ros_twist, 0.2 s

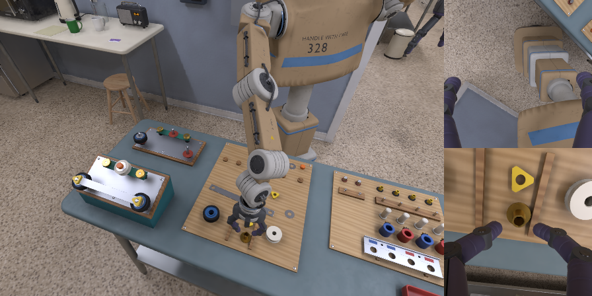R 463 -485 940, 0 0 -100, 58 82 0, 34, tips 0 -26 146, 0 25 147. L 282 201 1341, 0 0 -100, 0 -100 0, 126, tips 0 75 146, 0 -74 147. Base. Camera 753 -685 1653, -65 26 -71, 37 93 0

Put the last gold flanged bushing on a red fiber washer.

right_twist: {linear: {x: 0.000, y: 0.006, z: -0.022}, angular: {x: 0.00, y: 0.00, z: 0.00}}
right_gripper: {position: 0.034}
right_thumb: {thumb_x: 0.000, thumb_y: 0.000, thumb_z: 0.000}
right_index: {index_x: 0.000, index_y: 0.000, index_z: 0.000}
left_twist: {linear: {x: 0.001, y: 0.002, z: 0.000}, angular: {x: 0.00, y: 0.00, z: 0.00}}
left_gripper: {position: 0.126}
left_thumb: {thumb_x: 0.000, thumb_y: 0.000, thumb_z: 0.000}
left_index: {index_x: 0.000, index_y: 0.000, index_z: 0.000}
cmd_vel: {linear: {x: 0.000, y: 0.000}, angular: {z: 0.00}}
